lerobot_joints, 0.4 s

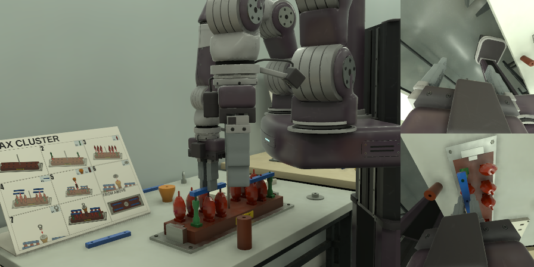R joints -32 17 39 116 -1 8 -16, 289 -46 956, 0 0 -100, 75 -66 0, 15. L joints 51 -3 31 116 1 36 -52, 240 410 1093, 1 -1 -100, 0 -100 1, 94. Torso joints 808. Base. Camera 271 1019 1222, 3 -99 -12, -100 -3 -3
{"right_j1.pos": -32.0, "right_j2.pos": 17.0, "right_j3.pos": 39.0, "right_j4.pos": 116.2, "right_j5.pos": -0.9, "right_j6.pos": 7.7, "right_j7.pos": -16.1, "right_grip.pos": 16, "left_j1.pos": 51.3, "left_j2.pos": -3.5, "left_j3.pos": 31.4, "left_j4.pos": 115.7, "left_j5.pos": 1.0, "left_j6.pos": 36.4, "left_j7.pos": -52.1, "left_grip.pos": 100, "t1.pos": 808.3, "forward.pos": 0.0, "left.pos": 0.0, "turn_left.pos": 0.0}

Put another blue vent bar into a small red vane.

{"right_j1.pos": -32.0, "right_j2.pos": 19.7, "right_j3.pos": 40.4, "right_j4.pos": 114.4, "right_j5.pos": -1.6, "right_j6.pos": 5.4, "right_j7.pos": -15.3, "right_grip.pos": 0, "left_j1.pos": 51.3, "left_j2.pos": -3.5, "left_j3.pos": 31.4, "left_j4.pos": 115.6, "left_j5.pos": 1.0, "left_j6.pos": 36.5, "left_j7.pos": -52.1, "left_grip.pos": 100, "t1.pos": 808.3, "forward.pos": 0.2, "left.pos": 0.0, "turn_left.pos": 0.0}
